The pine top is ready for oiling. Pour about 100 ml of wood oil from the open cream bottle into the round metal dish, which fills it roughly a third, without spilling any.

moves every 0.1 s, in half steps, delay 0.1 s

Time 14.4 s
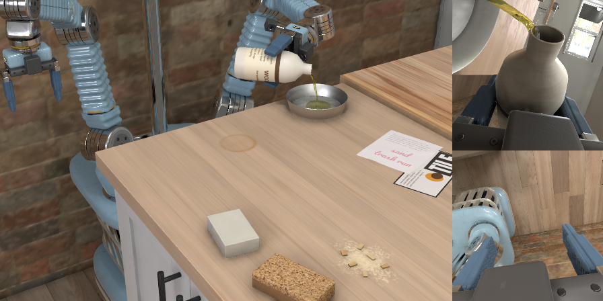C530 R390667601500600500413500450094e403645671 L522652608443518420499402479074e529650731

hold
hold
hold
hold
hold
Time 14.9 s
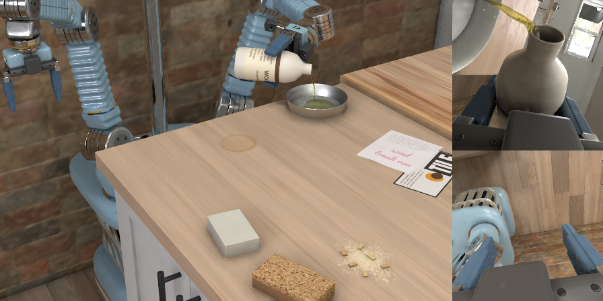C530 R390667601500600500413500450094e403645671 L522652608443518420499402479074e529650731

L498496501500500503500
L501494502502500506500
L501494502502500506500
hold
L498496501500500503500
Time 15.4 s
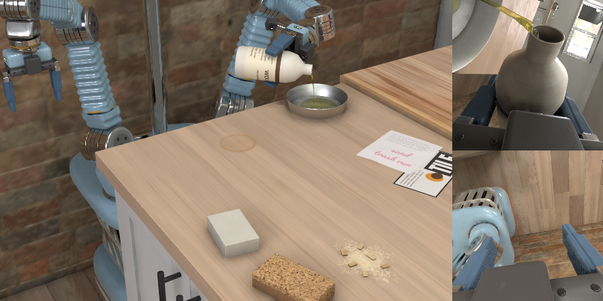C530 R390667601500600500413500450094e403645671 L522652608443517420502402478074e529650730

hold
hold
hold
hold
L500494503498500501500
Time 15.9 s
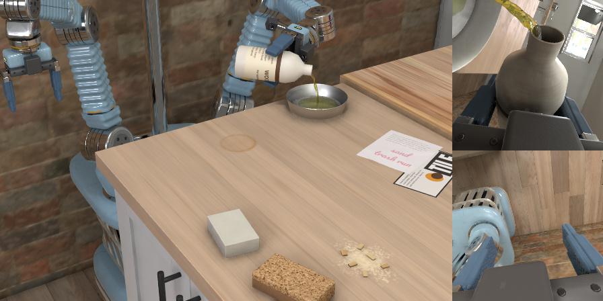C530 R390667601500600500413500450094e403645671 L522652608442516420503403478074e529650730

L500494503500500503500
hold
hold
hold
hold
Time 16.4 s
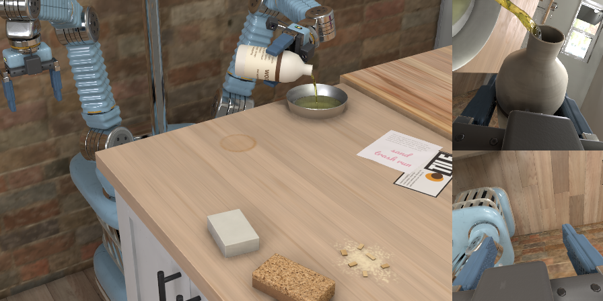C530 R390667601500600500413500450094e403645671 L522651608442516420504403478074e529650730

L500496503500500503500
hold
hold
hold
L498494501
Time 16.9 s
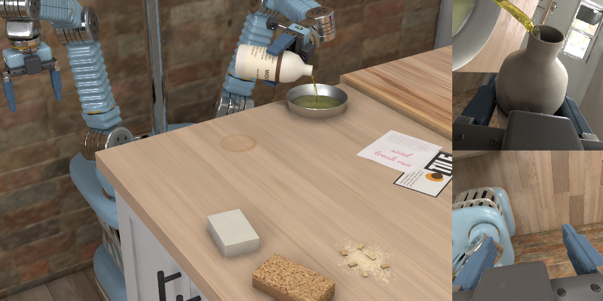C530 R390667601500600500413500450094e403645671 L522651608442515420505403478074e529650730

L498494501501500502500
hold
hold
L500496503498500501500
hold
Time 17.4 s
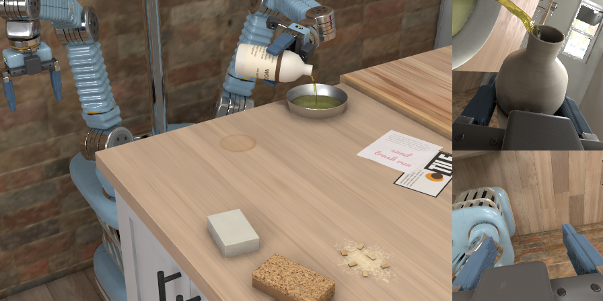C530 R390667601500600500413500450094e403645671 L522651608442515420506403477074e529650730

L501496502500500503500
hold
hold
hold
hold
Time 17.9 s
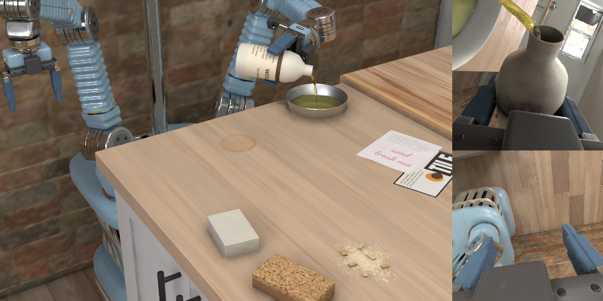C530 R390667601500600500413500450094e403645671 L523651608442514420507403477074e529650730

L498496501501500502500
hold
L500494503
L500494503498500501500
hold
